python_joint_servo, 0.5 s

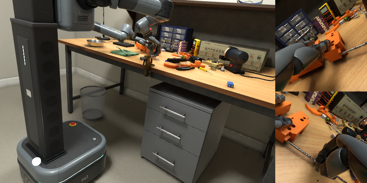R joints 65 55 -70 91 -135 80 -88, 609 -182 777, 0 0 -100, 80 -60 -1, 1, tips 18 38 122, 24 55 123, 6 55 125, -13 54 120. L joints 55 29 -73 80 13 -43 71, 689 -37 762, 26 -13 -96, -91 30 -28, 48, tips 73 -86 86, 34 -145 94, 6 -156 97, -22 -148 93. Torso joints 555. Camera -539 -927 1044, 75 55 -38, 62 -78 10
right.servo_j([1.133, 0.963, -1.226, 1.594, -2.361, 1.396, -1.536])
right.gripper.move(0.001)
right.move_thumb(0.018, 0.038, 0.122)
right.move_index(0.024, 0.055, 0.123)
right.move_middle(0.006, 0.055, 0.125)
right.move_ring(-0.013, 0.054, 0.120)
left.servo_j([0.961, 0.511, -1.274, 1.389, 0.225, -0.743, 1.245])
left.gripper.move(0.048)
left.move_thumb(0.073, -0.086, 0.086)
left.move_index(0.034, -0.145, 0.094)
left.move_middle(0.006, -0.156, 0.097)
left.move_ring(-0.022, -0.148, 0.093)
torso.move(0.555)

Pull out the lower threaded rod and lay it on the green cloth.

right.servo_j([1.086, 1.103, -1.229, 1.715, -2.347, 1.363, -1.527])
right.gripper.move(0.000)
right.move_thumb(0.018, 0.052, 0.117)
right.move_index(0.024, 0.052, 0.122)
right.move_middle(0.006, 0.047, 0.121)
right.move_ring(-0.013, 0.053, 0.120)
left.servo_j([0.974, 0.493, -1.300, 1.357, 0.249, -0.762, 1.215])
left.gripper.move(0.057)
left.move_thumb(0.077, -0.078, 0.091)
left.move_index(0.034, -0.146, 0.092)
left.move_middle(0.006, -0.156, 0.098)
left.move_ring(-0.023, -0.148, 0.093)
